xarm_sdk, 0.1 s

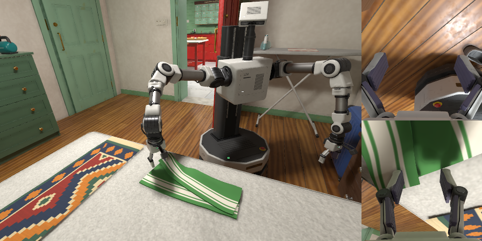R 397 -707 558, -14 7 -99, 18 -98 -10, 55. L 563 248 407, 0 0 -100, 0 -100 0, 96. Camera 1101 -828 1122, -85 29 -45, 33 94 -3
right.set_servo_cartesian([396.9, -706.6, 557.6, -174.5, 7.1, 11.4])
right.set_gripper_position(488)
left.set_servo_cartesian([563.4, 248.2, 406.9, -179.9, 0.0, 0.0])
left.set_gripper_position(850)

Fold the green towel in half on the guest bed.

right.set_servo_cartesian([389.6, -690.3, 555.4, -174.1, 8.7, 9.9])
left.set_servo_cartesian([563.3, 248.1, 407.0, -179.8, 0.0, 0.0])
